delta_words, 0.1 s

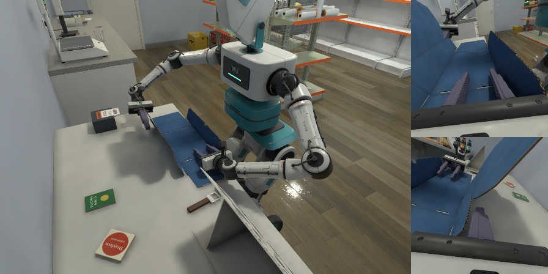R -303 688 1063, 38 32 -87, -88 -17 -45, 0. L -27 724 920, -44 28 85, 89 0 46, 54. Base. Camera 1522, -1 58 81, 100 1 0

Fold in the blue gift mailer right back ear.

R left 9 down 2 away 11 tipaway 2 cw 4 tipright 2 L right 2 down 16 near 3 tipnear 2 tipright 1 B500500500
